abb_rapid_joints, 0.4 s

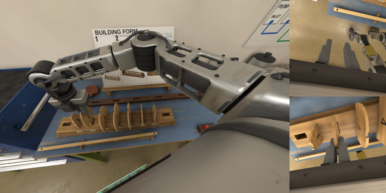R joints 87 -10 -98 68 -90 82 -83, 417 122 123, 0 0 -100, -32 -95 0, 6. L joints 72 87 -68 124 91 -94 18, 328 361 197, 0 0 -100, -33 -94 0, 28. Torso joints 485. Base. Head -25 52. Camera 108 -32 504, 56 -26 -78, -43 -91 0
T_ROB_R: MoveAbsJ [86.9,-9.7,-98.2,68.1,-89.8,81.8,-83.2], vmax, fine, tool0;
T_ROB_R: g_MoveTo 5.7;
T_ROB_L: MoveAbsJ [71.7,86.7,-68.2,124.0,91.0,-93.5,17.9], vmax, fine, tool0;
T_ROB_L: g_MoveTo 27.7;
Set_torso [484.9];
Set_base [0.0,0.0,0.0];
Set_head [-25.2,51.5];

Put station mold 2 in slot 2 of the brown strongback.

T_ROB_R: MoveAbsJ [86.3,-9.5,-98.6,68.0,-90.2,81.2,-83.3], vmax, fine, tool0;
T_ROB_R: g_MoveTo 0.0;
Set_base [-0.1,0.0,0.0];
